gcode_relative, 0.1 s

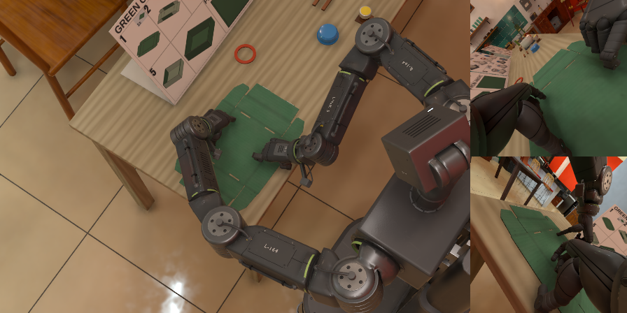R 430 1 2, 15 5 -99, 93 33 16, 30, tips 12 10 91, 13 69 91, 5 37 62, -8 34 55, -18 33 50. L 586 4 8, 0 0 -100, 0 100 0, 65, tips 12 14 102, 12 -91 103, 5 -37 63, -9 -34 56, -18 -33 50. Base. Camera 35 487 1709, 27 -25 -93, -81 -59 -8

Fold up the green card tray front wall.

T1 G91 G1 X0.0 Y0.0 Z0.0 A0.0 B0.0 C0.0 S29.9
T2 G91 G1 X0.0 Y0.0 Z0.0 A0.0 B0.0 C0.0 S50.2
